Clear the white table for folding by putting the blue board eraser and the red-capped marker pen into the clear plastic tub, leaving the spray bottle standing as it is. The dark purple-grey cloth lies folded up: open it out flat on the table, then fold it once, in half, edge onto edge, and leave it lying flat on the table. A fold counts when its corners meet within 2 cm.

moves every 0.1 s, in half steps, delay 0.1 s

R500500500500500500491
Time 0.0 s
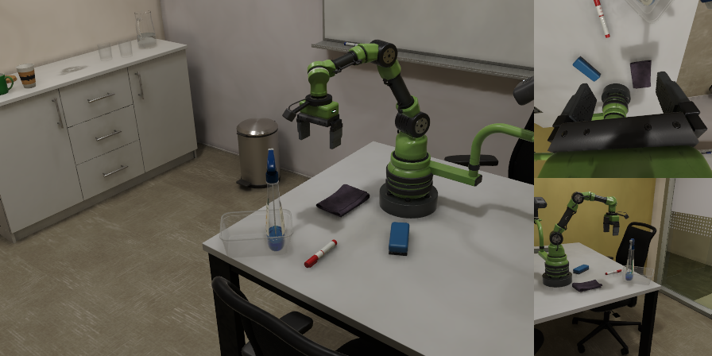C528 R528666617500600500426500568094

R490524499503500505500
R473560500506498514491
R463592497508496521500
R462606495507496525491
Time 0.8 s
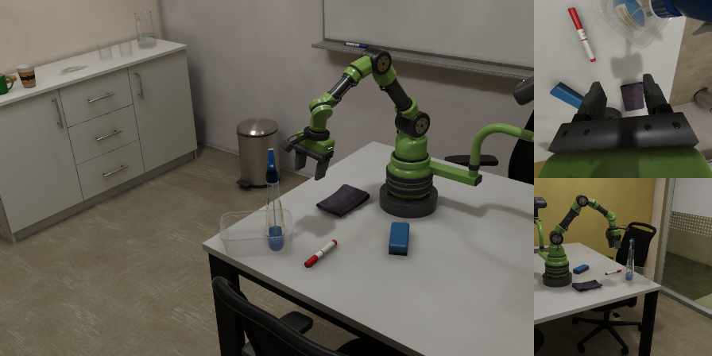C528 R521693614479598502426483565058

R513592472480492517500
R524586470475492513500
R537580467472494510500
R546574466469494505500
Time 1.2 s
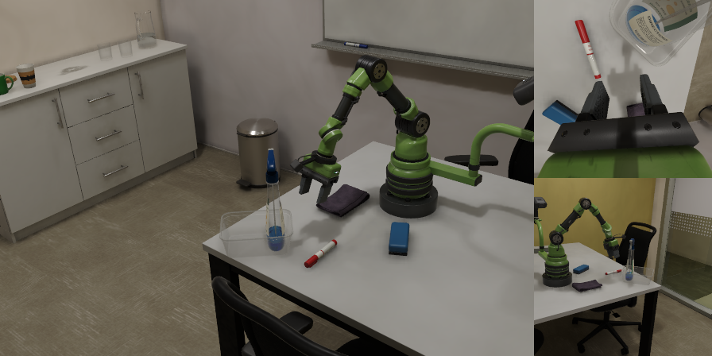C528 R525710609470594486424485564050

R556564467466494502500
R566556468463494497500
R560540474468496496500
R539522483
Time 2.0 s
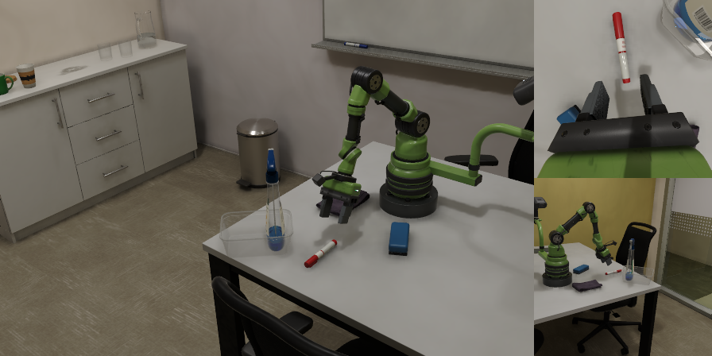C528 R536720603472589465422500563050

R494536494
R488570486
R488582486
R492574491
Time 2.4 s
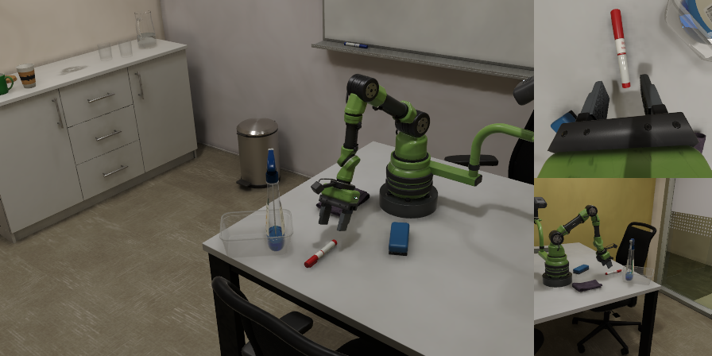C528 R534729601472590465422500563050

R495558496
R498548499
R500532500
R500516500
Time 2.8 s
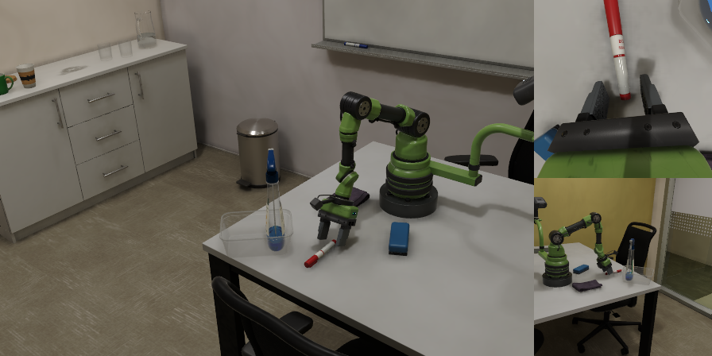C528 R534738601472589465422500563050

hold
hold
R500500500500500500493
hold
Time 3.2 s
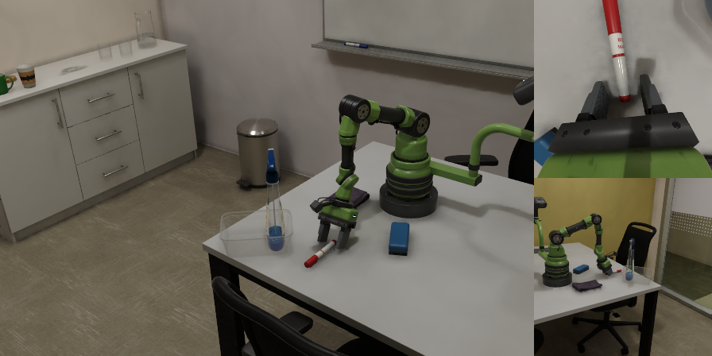C528 R534739601472589465422500563043

R500500500500500500493
hold
R500500500500500500493
hold
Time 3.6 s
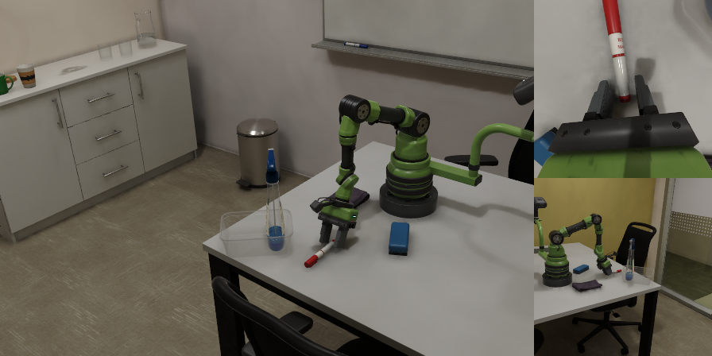C528 R534739601472589465422500563029

R500500500500500500493
hold
R500500500500500500493
hold
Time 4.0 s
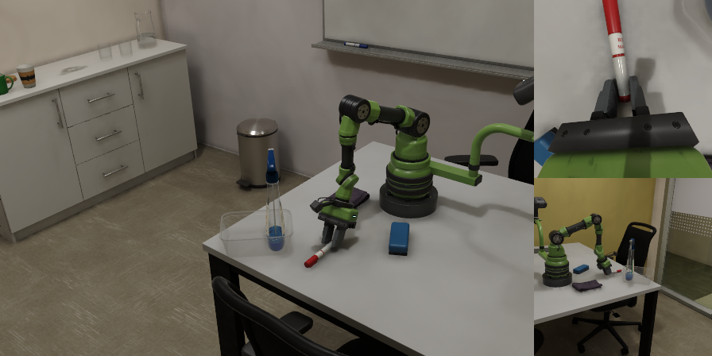C528 R534739601472589465422500563017

R500500500500500500493
hold
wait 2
R505470506497492497500
R511440512495482496500
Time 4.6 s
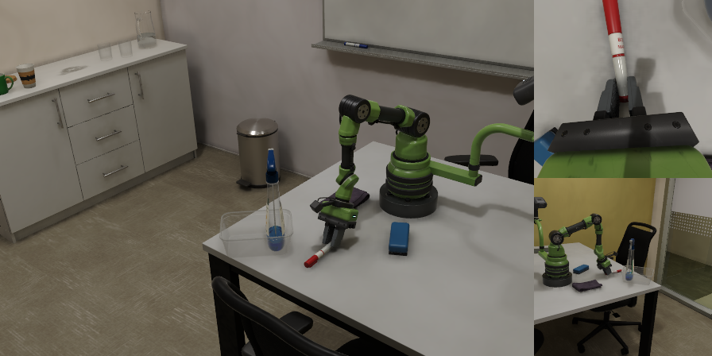C528 R534738601472589465422500562016

R518410529495472496500
R523400547498466499500
R523400570501464504500
R519408587506464508500
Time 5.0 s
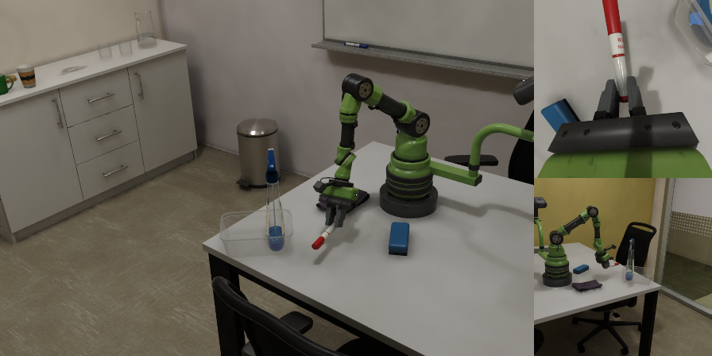C528 R537721608480589458412502547016

R512420600510466516500
R502430605514466521500
R485442604517470526500
R465454600520472529500
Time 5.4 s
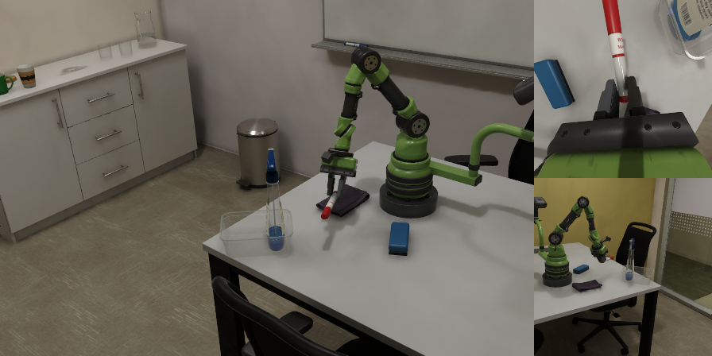C528 R537707627477589461404487526016

R444462594519474533500
R428468587519474535500
R412470578518476537500
R399472572518476537500
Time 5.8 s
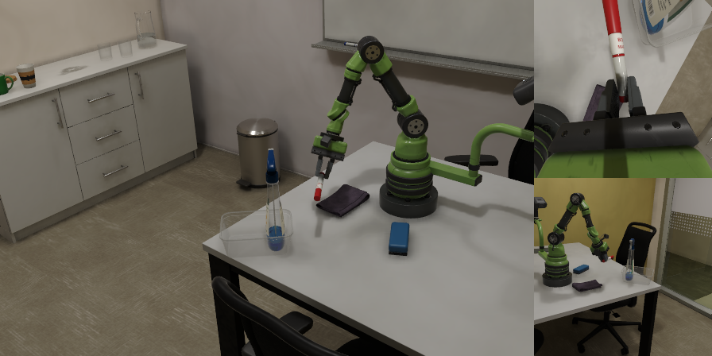C528 R525702642465587465406466508016

R387474564519476535500
R378474557517474534500
R375476548517474534500
R372478536515472534500
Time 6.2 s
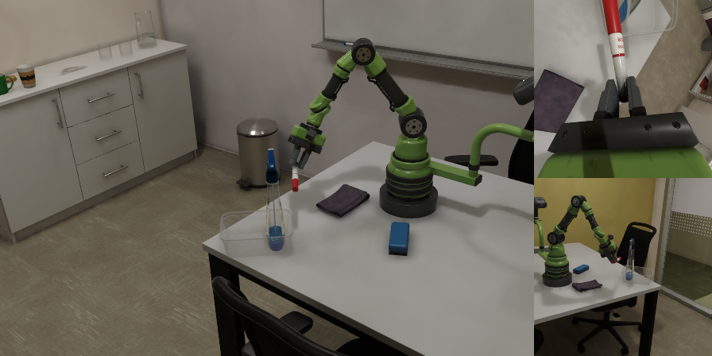C528 R507699650455583467414450492016

R372484522515470532500
R375488506514468529500
R381496487515466527500
R388504468513464527500
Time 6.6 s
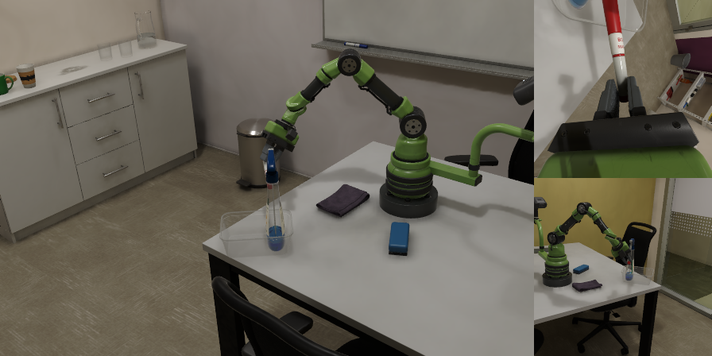C528 R486696652448577465427438472016

R399514446512462522500
R413524428513460521500
R432538413512458516500
R450548403511458512500
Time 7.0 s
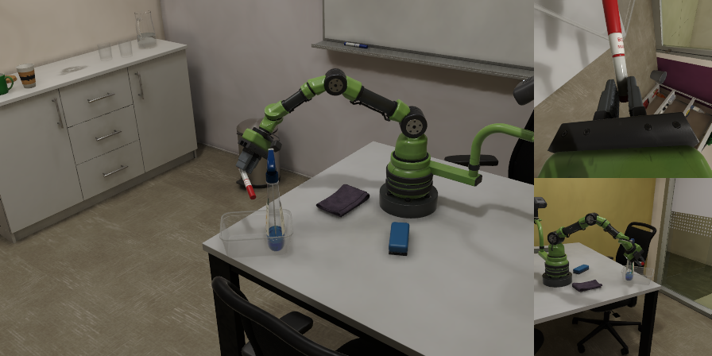C528 R469701639449574457446433450017

R469554403510462507500
R484556409509466505500
R497554422507472504500
R503550436507476504500
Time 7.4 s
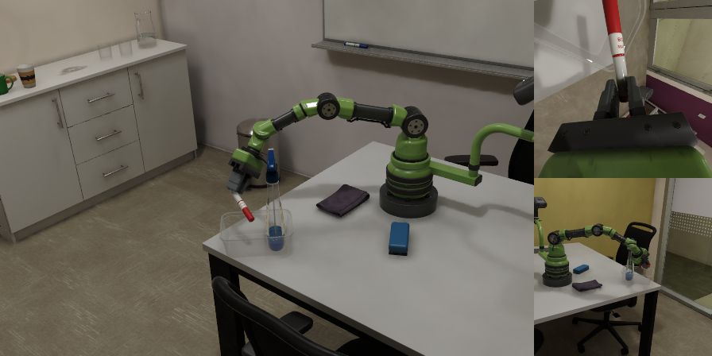C528 R467710626455575452458435437017

R504534459504484501500
R502518480502492501500
hold
hold
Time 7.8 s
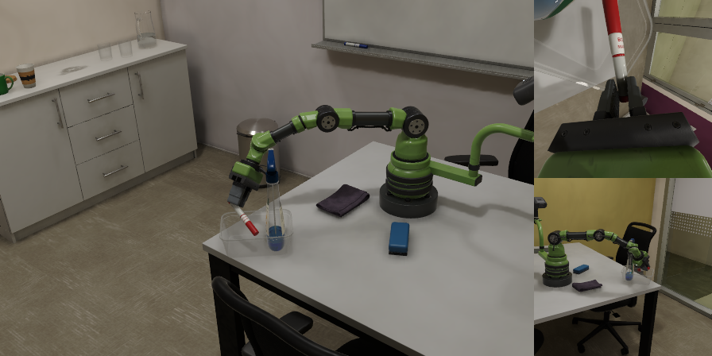C528 R467714621457576450463435433017

hold
R503514490502494501500
R506526479504490499500
R510536474506486500500
R512536474506486500500
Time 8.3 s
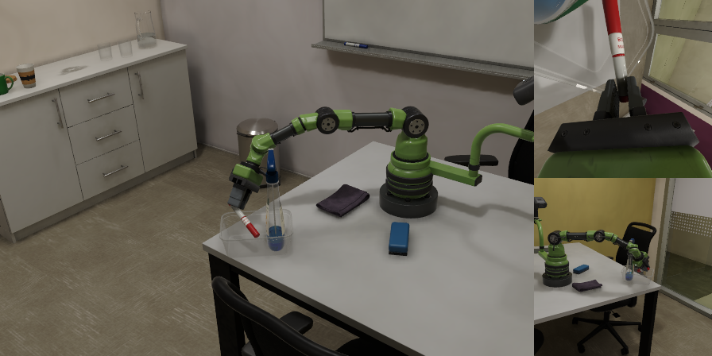C528 R468717618460577450466437431017

R510534480504488499500
R511532485504490499500
R508528488502492499500
R507522490502494501500
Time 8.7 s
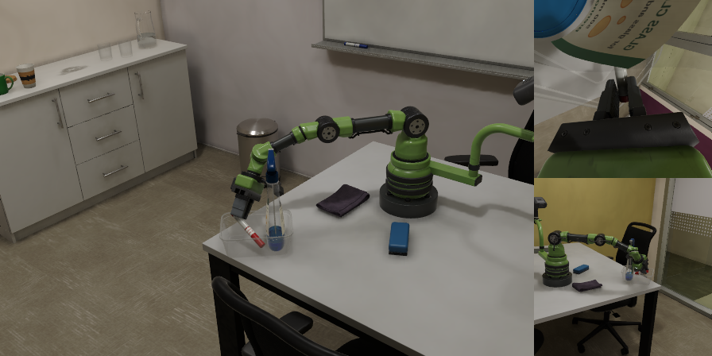C528 R470722615463578450470439427017

R506514494502496501500
R503506497502498501512
hold
hold
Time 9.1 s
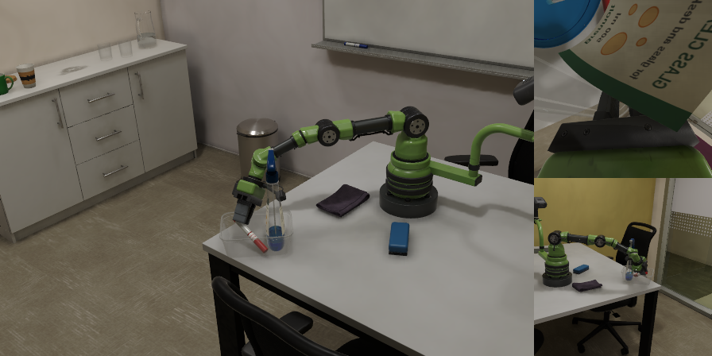C528 R470725614464579450472439426028

hold
hold
hold
hold
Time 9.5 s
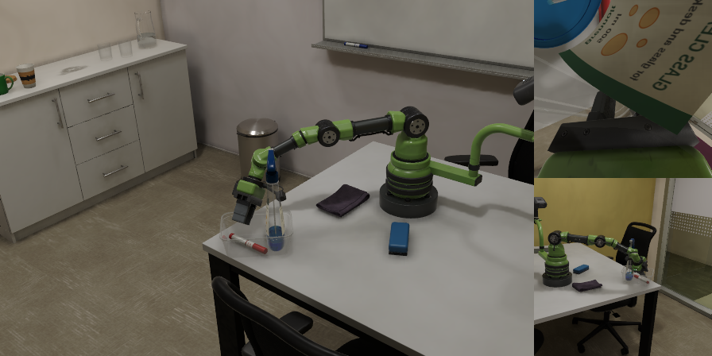C528 R471725614464579450472440425029

R499496502
R492480512496506499500
R486458525494514500500
R481438542490522499500
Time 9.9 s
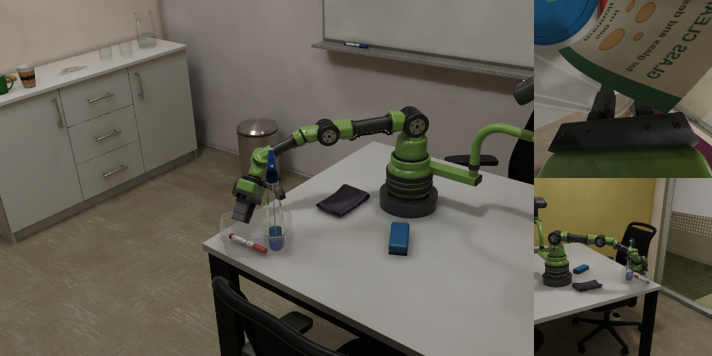C528 R469722616463578450469438427029

R482426559488528498500
R489420576487534496500
R500420590485538495500
R516428591486542492500
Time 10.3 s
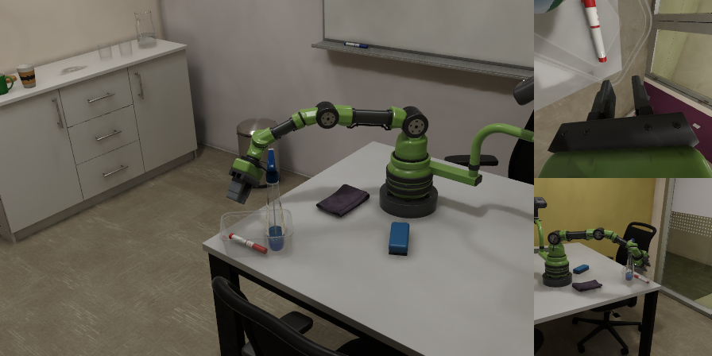C528 R467709628455575451456434440029

R530440587485542489500
R547452573485542487500
R557464559483542487500
R567474541485542487500
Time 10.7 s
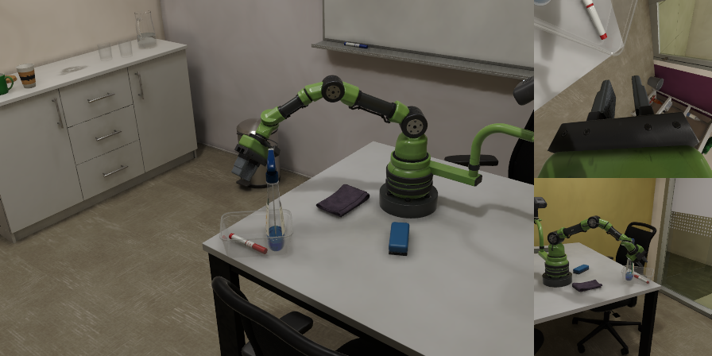C528 R474699641448574457438433460029

R575484527486542485503
R580494512490542484500
R585502503493542483510
R586510493498542480500
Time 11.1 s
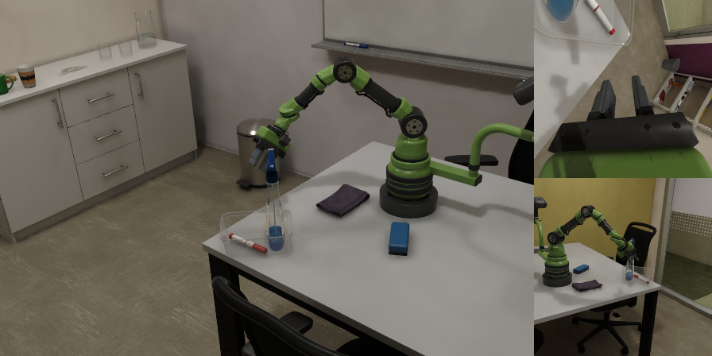C528 R489697645444576467424437485029

R588518485500540479517
R590524479505540476500
R591530475511538476507
R589532475516536474500
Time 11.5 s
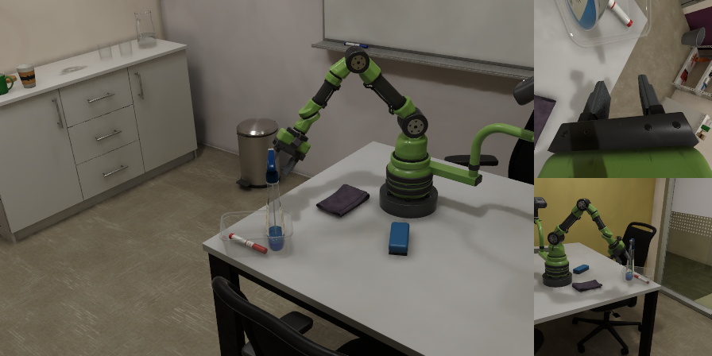C528 R502700642447583480416446501052

R586534472520532475507
R585532469525530474500
R583530467527526473506
R583528460530524471500
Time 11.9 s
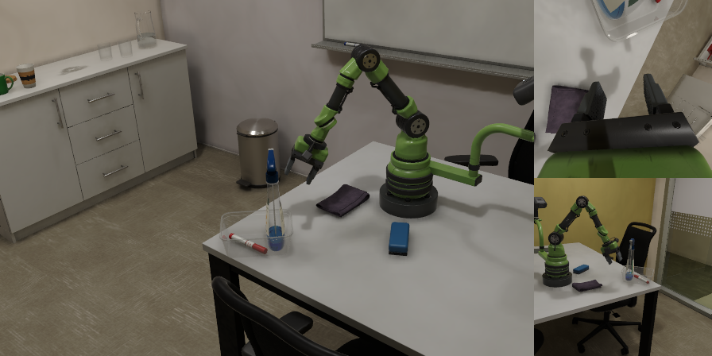C528 R516705638458591502410458511065

R583528454530522469507
R583524446532518470500
R584520438534516471506
R587518426534514471500
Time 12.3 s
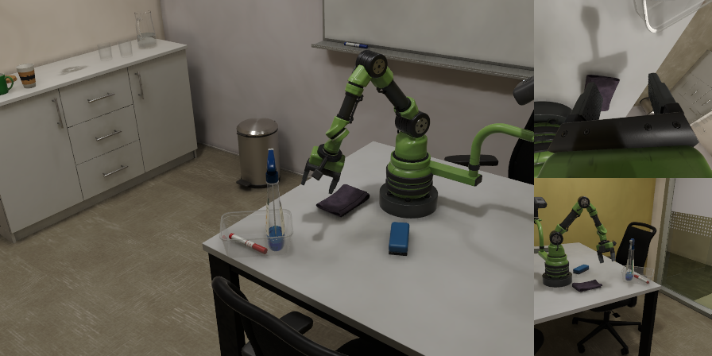C528 R531709630475594524406471516078

R595516416534514471507
R599514409532512472500
R603514408529508473500
R603514408527506473500
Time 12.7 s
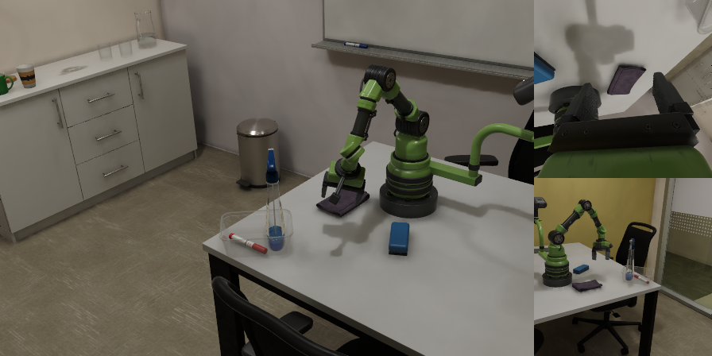C528 R547711615492590543403483519085

R605516409527506475500
R607518409524506476500
R610522414523506478500
R607532417523506478500
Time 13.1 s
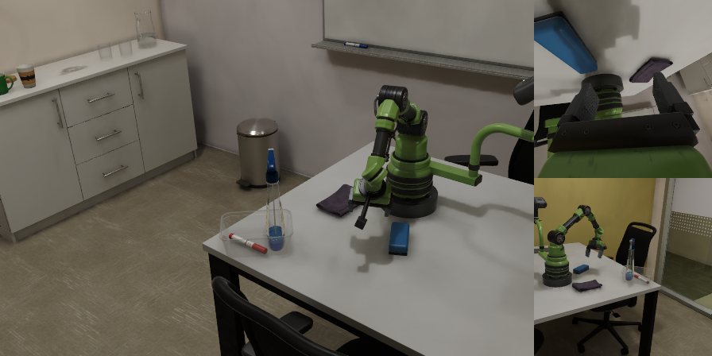C528 R568714599507581559402494521085

R600538426521508479500
R570532448515506486500
R538520472
hold
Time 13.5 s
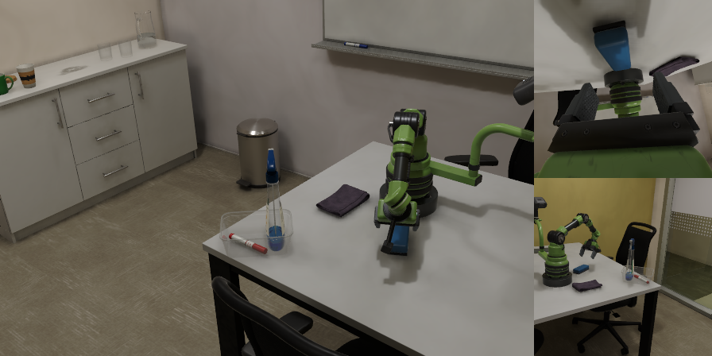C528 R578718591515574565403499523085

hold
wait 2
R500500500
R502520507
R505558518
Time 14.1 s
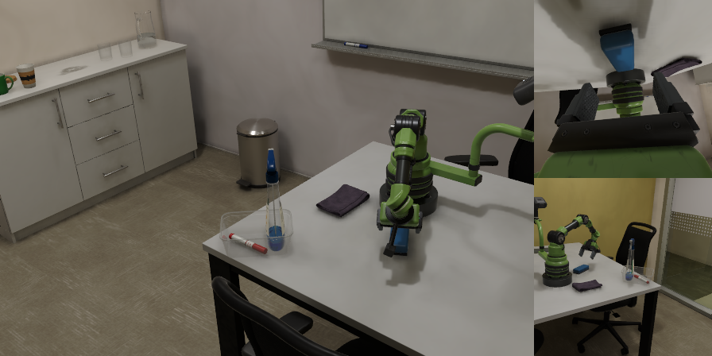C528 R579719591515575565403500523085

R508582523
R506578521500502500500
R502562513
R501552511
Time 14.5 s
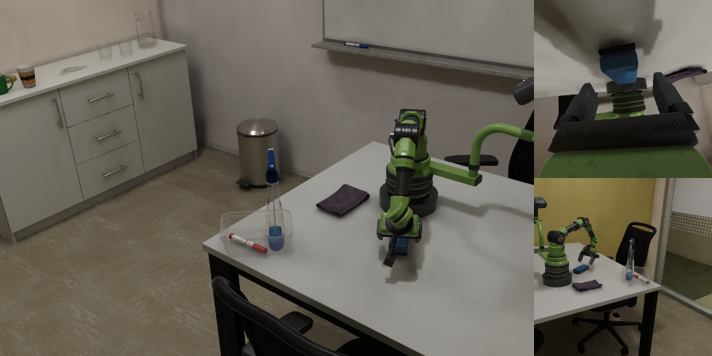C528 R580731594516574565403500524085

R500540506
R501524504
hold
R500502500
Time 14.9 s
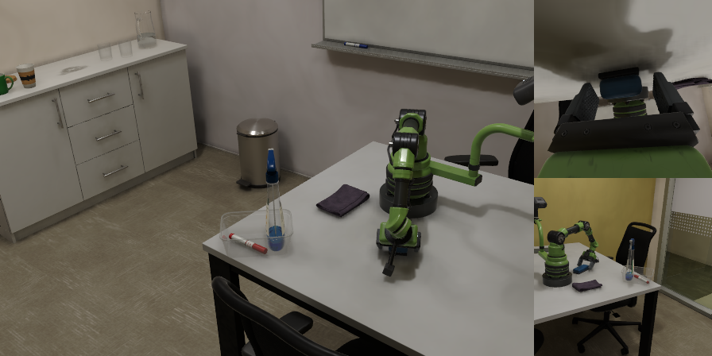C528 R580737595516574565403500524085

hold
R500500500500500500492
hold
R500500500500500500492
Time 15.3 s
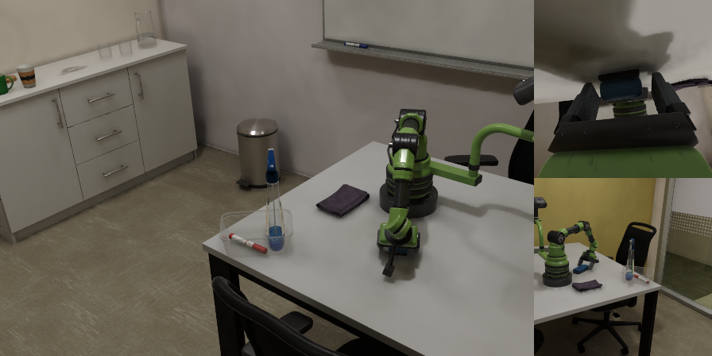C528 R580737595516575565403500524077

R500500500500500500492
R500500500500500500492
R500500500500500500492
R500500500500500500492
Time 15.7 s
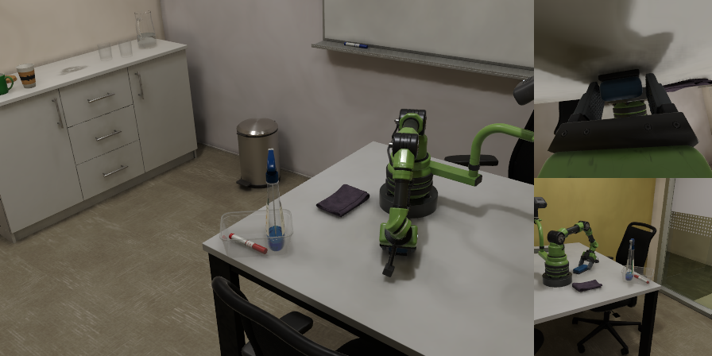C528 R580737595516575565403500524061

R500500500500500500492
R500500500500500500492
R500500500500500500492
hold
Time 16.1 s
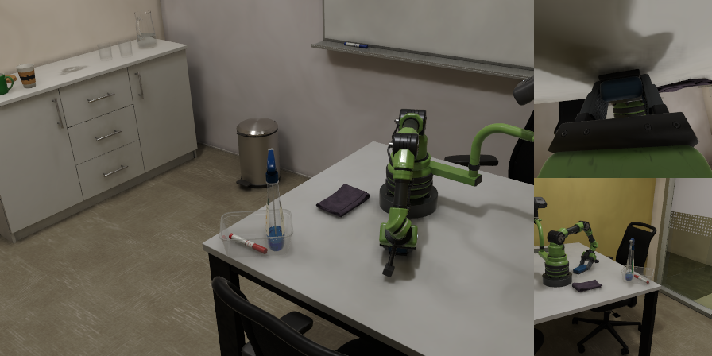C528 R580737595516574565403500524051

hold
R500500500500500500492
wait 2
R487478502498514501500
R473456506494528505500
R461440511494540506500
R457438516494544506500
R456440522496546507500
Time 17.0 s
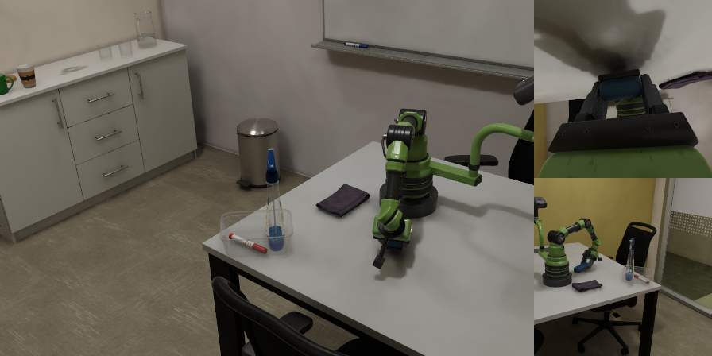C528 R575730596524577559408498540052

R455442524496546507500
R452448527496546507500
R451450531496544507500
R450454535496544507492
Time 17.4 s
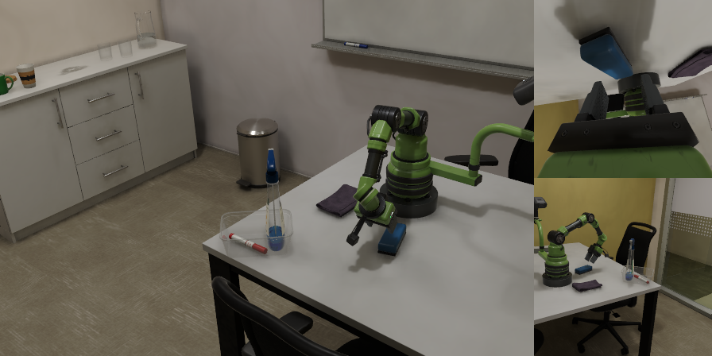C528 R567721600536580548423497564043

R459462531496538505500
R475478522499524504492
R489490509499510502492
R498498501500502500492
